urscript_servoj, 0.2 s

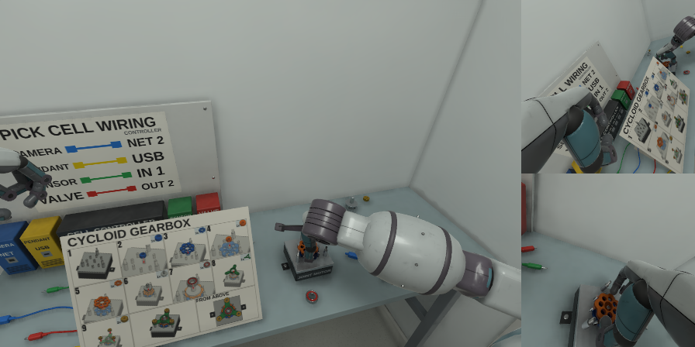R joints 21 59 -26 125 21 -90 78, 545 -395 931, 0 -2 -100, 79 -61 1, 31, tips 24 23 136, 24 93 137, 9 56 79. L joints 109 63 -90 111 98 -59 -2, 643 217 1228, 0 0 -100, -65 76 0, 8, tips 24 -38 133, 26 -79 136, 9 -54 93. Torso joints 553. Base. Camera 129 -38 1552, 75 -35 -56, -42 -91 0
servoj([0.3671, 1.0353, -0.4531, 2.1807, 0.3602, -1.5742, 1.3552]) # right
rq_move(189) # right
set_thumb([0.024, 0.023, 0.136]) # right
set_index([0.024, 0.093, 0.137]) # right
set_middle([0.009, 0.056, 0.079]) # right
servoj([1.9009, 1.0989, -1.5711, 1.9305, 1.7020, -1.0249, -0.0329]) # left
rq_move(237) # left
set_thumb([0.024, -0.038, 0.133]) # left
set_index([0.026, -0.079, 0.136]) # left
set_middle([0.009, -0.054, 0.093]) # left
set_torso([0.553])
set_base([0.000, 0.000, 0.0000])

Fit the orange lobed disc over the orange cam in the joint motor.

servoj([0.3653, 1.0331, -0.4548, 2.1753, 0.3562, -1.5682, 1.3545]) # right
rq_move(221) # right
set_thumb([0.024, 0.027, 0.136]) # right
set_index([0.024, 0.088, 0.136]) # right
set_middle([0.009, 0.055, 0.079]) # right
set_index([0.026, -0.078, 0.136]) # left
set_middle([0.009, -0.055, 0.092]) # left
